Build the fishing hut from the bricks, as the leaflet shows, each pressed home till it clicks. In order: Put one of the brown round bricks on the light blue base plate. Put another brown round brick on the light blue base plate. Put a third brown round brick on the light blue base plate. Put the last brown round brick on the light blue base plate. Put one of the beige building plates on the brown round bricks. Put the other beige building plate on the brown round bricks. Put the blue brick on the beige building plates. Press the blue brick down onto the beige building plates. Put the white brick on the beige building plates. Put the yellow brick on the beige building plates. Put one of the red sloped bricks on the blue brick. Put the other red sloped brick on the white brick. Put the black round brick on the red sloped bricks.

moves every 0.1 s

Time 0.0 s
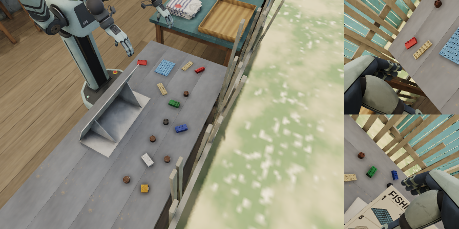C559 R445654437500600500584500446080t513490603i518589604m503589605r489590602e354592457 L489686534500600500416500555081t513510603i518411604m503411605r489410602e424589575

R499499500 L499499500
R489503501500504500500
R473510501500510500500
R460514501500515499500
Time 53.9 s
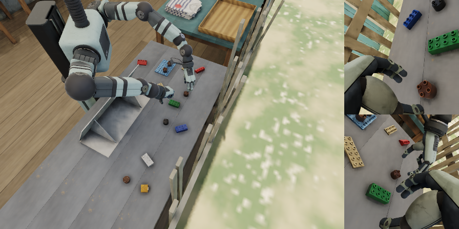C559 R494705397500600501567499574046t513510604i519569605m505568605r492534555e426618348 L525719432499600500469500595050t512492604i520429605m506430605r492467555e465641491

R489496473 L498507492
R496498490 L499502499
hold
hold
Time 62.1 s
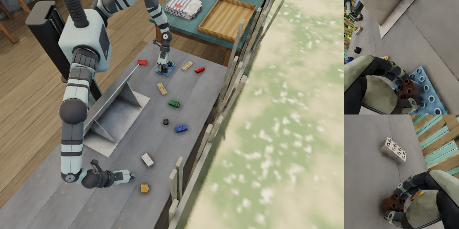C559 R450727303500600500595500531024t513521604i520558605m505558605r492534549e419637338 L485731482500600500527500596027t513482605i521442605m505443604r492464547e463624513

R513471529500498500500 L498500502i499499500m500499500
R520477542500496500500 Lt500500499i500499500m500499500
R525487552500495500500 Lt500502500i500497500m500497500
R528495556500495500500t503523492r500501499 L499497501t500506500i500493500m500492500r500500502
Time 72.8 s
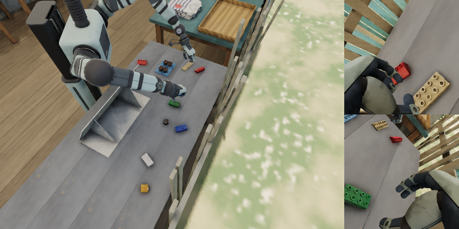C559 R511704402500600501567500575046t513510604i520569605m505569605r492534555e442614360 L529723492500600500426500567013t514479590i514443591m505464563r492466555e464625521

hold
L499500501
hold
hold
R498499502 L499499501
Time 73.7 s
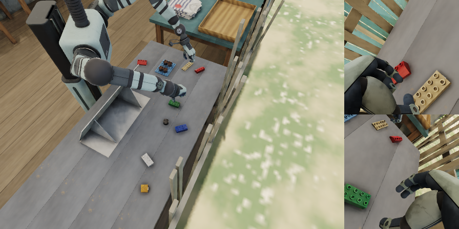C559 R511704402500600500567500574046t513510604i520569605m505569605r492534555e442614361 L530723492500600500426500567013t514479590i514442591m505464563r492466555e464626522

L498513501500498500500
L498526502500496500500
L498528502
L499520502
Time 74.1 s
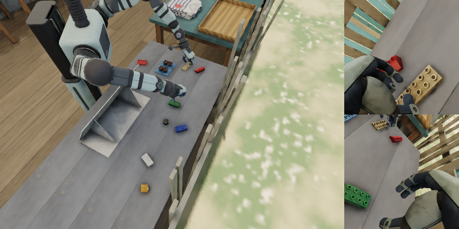C559 R511704402500600500567500574046t513510604i520569605m505569605r492534555e442614361 L529731492500600500424500565013t514479590i514442591m505464563r492466555e466631521

L499511501
L498507501
L499505501
L500503501
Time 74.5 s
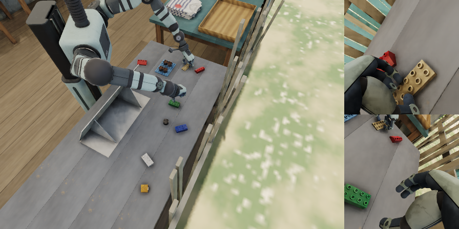C559 R510704402500600500567500574046t513510604i520569605m505569605r492534555e442614361 L529735493500600500424500565013t514479590i514443591m505464563r492466555e467634521

hold
L499501501
Lt500498500i500501501
Lt500495500i500504501
Lt500498500i500501500m500500499
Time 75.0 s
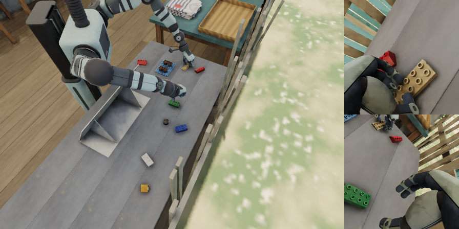C559 R510704402500600500567500574046t513510604i520569605m505569605r492534555e442614361 L530735492500600500424500565010t514477590i515445591m505464563r492466555e467635521

Lt500496499i500504499m500500498r500500498
Lt501496498i501504498m500500497
Lt500497499i500503499r500500497
Lt500497499i500503499m500500497
Lt501496499m500500497r500500498
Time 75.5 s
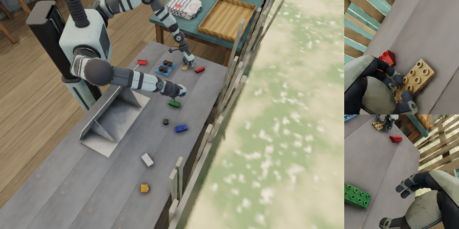C559 R510704402500600500567500574046t513510604i520569605m505569605r492534555e442614361 L529736493500600500424500565007t514475589i515447590m505463560r492466553e467635521

Lt501495499i501504499r500500498
Li501505499m500500497r500500498
Lt501495498r500500498
L499499501t501494498m500500497r500500498
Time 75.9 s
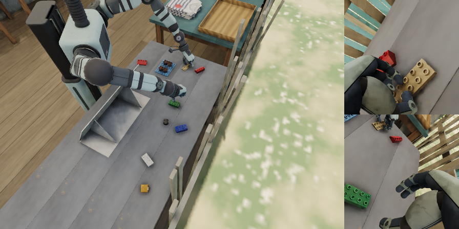C559 R510704402500600500567500574046t513510604i520569605m505569605r492534555e442614361 L530736493500600500424500565007t514474590i515447591m505463556r492466550e467635521

L499491500
L496481499i501505498m500500498r500499498
L485472497500497500500
L470470494500494500500
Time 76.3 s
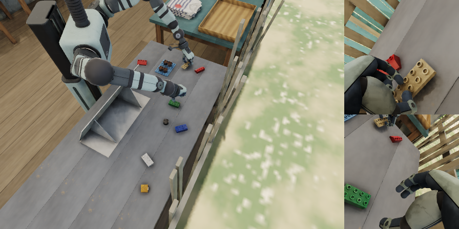C559 R511704403500600500567500574046t513510604i520569605m505569605r492534555e442614361 L527729492500600500423500563006t514474590i515447591m505463554r492465548e465628521

L455476491500491500500i501506498m500499499r499499499e481461496
L445484489500489500500e480464494
L443492489500490500500
L448498490500491500500
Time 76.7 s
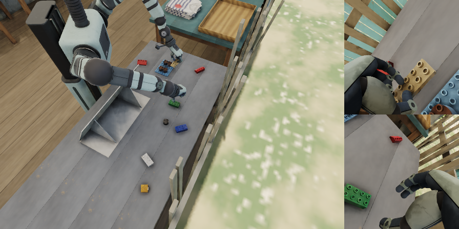C559 R510704402500600500567500574046t513510604i520569605m505569605r492534555e442614361 L507722488501600500415501552006t515474590i516448591m505462553r491464547e457613518

L461506493500494501500t500496499i500503499
L477511496500496501500m500500501
L490509499t500497499i500502499m500500502r500500501
Lt500498499m500500503r501501502
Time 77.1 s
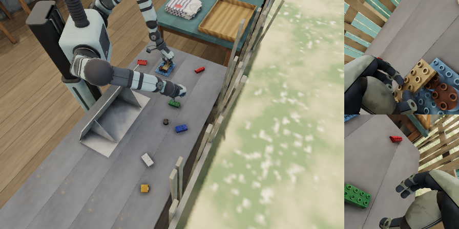C559 R511704402500600500567500574046t513510604i520569605m505569605r492534555e442614361 L496725485500600500411500546006t515473591i515448591m505462554r491464547e456611515

Lt500499499i500501499m500501503r501501503
Li500501500m500501503r500501503
L499500501t500499500m500501503r500501503
L498502502500501500500m500500503r500501503
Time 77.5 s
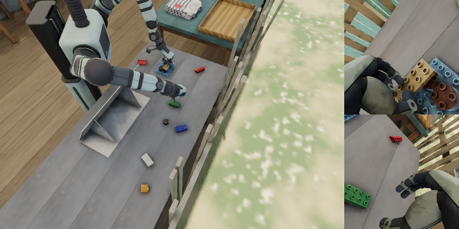C559 R510704402500600500567500574046t513510604i520569605m505569605r492534555e442614361 L496725485500600500411500546005t515474590i515448592m505464557r491465551e456611515

L497505503
L497505503m500500502r500500502
L498505502
L499504501i500500499
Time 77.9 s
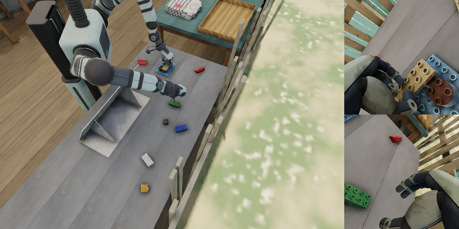C559 R511704402500600500567500574046t513510604i520569605m505569605r492534555e442614361 L495727486499600500412500547005t515473591i515448592m505464560r492466553e457613515

L500503501m500500501
hold
Lr500500501
L500501501
Lt500499499i500501500r500501500
Li500502500m500500499r500500499
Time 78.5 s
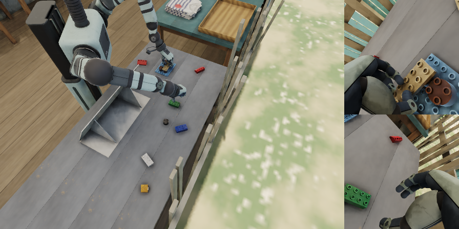C559 R510704402500600500567500574046t513510604i520569605m505569605r492534555e442614361 L495728486500600500412500547005t515473590i515448591m505464561r492466554e457614516

L499502501t500498499m500500498r500500498
L499505501
L498508501m500500498r500500498
L498512501
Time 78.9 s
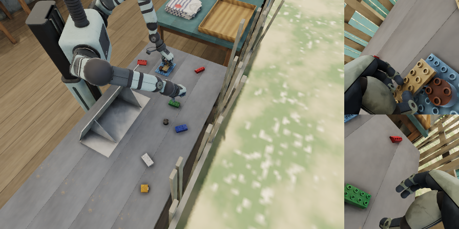C559 R510704402500600500567500574046t513510604i520569605m505569605r492534555e442614361 L495728486500600500412500547006t515474590i515448590m505464559r492466552e458614516

L498515501t500495499i500503500m500499498r500499498
L497514501t500494499i500504500m500500498r500500498
Lt500495500i500503501r500499498
Lm500500499
hold
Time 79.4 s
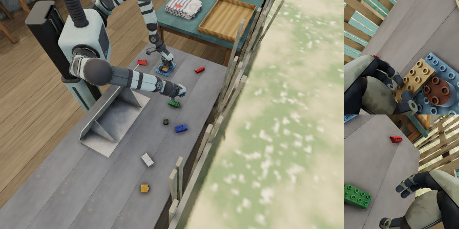C559 R510704402500600500567500574046t513510604i520569605m505569605r492534555e443614361 L496729486501600500412501547006t515475589i515448589m505464556r492465550e459616516

L497512501500501500500
L497509501497501495500t500497500i500501501m500500502r500501502
L497506502494501490500t500500501i500498502m500500504r500501504
L497504502492500487500t500502501i500497502m500500505r500501506
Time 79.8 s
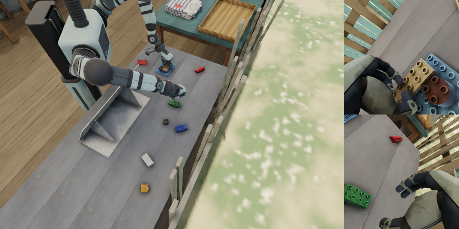C559 R510704402500600500567500574046t513510604i520569605m505569605r492534555e443614361 L495729486508600495413509548006t515474588i515448590m505463558r492466551e460617519

L497502502493500486500t500503502i500497502m500500505
L498500501495500490500t500504503i499497501
L499497500498500497500t500505504i499497501
L499495500502500505500t500506504
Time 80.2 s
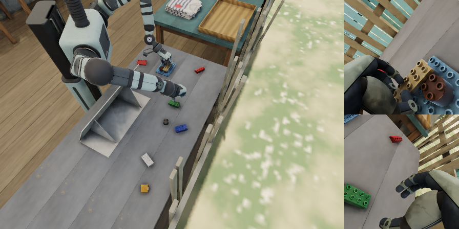C559 R511704403500600500567500574046t513510604i520569605m505569605r492534555e442614361 L495729486520597489414523546007t515474589i515445592m505463562r492466556e461622526

L499492499506500511500t499506504
L500490499508500514500
L501489500508499514500t500499500i500500499
L500493501505499509500
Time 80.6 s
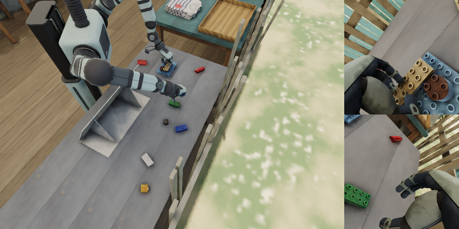C559 R510704402500600500567500574046t513510604i520569605m505569605r492534555e442614361 L495726486503600498412503547013t514479592i514443592m505463563r492466556e456612517

L500497501t501497498
Li500501499
Lt500499499
L499499501
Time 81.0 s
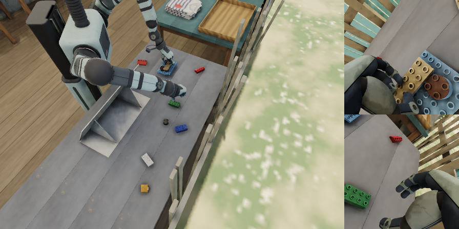C559 R511704403500600500567500574046t513510604i520569605m505569605r492534555e442614361 L495725486500600500412500547010t515476590i514444591m505463563r492466556e456611516

Li500501500
hold
Li500501500
L499500501
L499503501i500501500
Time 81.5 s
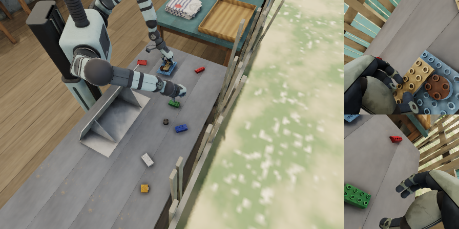C559 R511704402500600500567500574046t513510604i520569605m505569605r492534555e442614361 L495725486500600500412500547010t514476590i514444592m505463563r492466556e456611516

L499505501
L499507500i500501500
L499507500
L499505500
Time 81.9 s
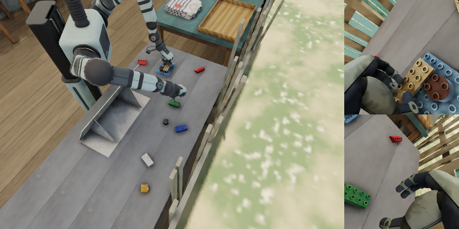C559 R511704402500600500567500574046t513510604i520569605m505569605r492534555e442614361 L495728486500600500412500547009t514476590i514445592m505463563r492466556e457613515

L499503501t500499500i500502500
L499502501t500499500i500501500
L498502501t501496499i501504499m500500499r500500499
Lt501490496i502509496m500500497r500500497
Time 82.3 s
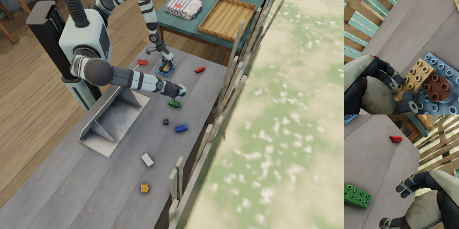C559 R510704402500600500567500574046t513510604i520569605m505569605r492534555e442614361 L495728486500600500412500547007t515475590i515446591m505463562r492466556e458614515

L498502501t502485493i503514493
Lt501486493m500500497
Lt501490496i501508497m500500497r500500498
L499499501t501492497i500507498r500500498
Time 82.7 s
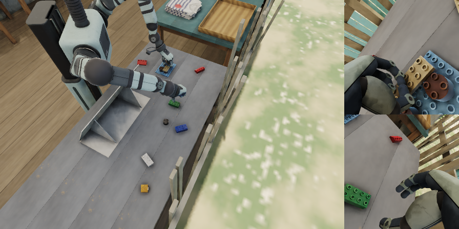C559 R511704402500600500567500574046t513510604i520569605m505569605r492534555e442614361 L495729486500600500412500547000t516465586i519456587m505463559r492466553e458614515

Lt500496499i498504500m500500497r500500498
Lt501493497i499506498r500500498
Lt502490495i502509496m500500497r500500498
L500500501t499503503i499498503m500500506r500500505
